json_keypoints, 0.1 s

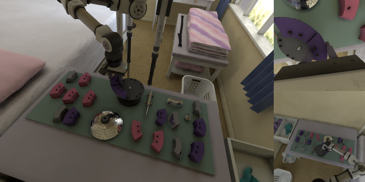R 629 11 112, 0 1 -100, 0 -100 -1, 42. Base. Camera 1068 210 604, -63 -12 -76, -26 96 7
{"arm": {"points": [629.2, 10.4, 231.5, 628.6, 42.2, 111.7, 628.7, -20.0, 111.3]}, "base": [0.0, 0.0, 0.000]}

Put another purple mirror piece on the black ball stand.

{"arm": {"points": [628.1, 11.5, 230.5, 627.8, 41.0, 110.4, 627.4, -18.7, 110.6]}}
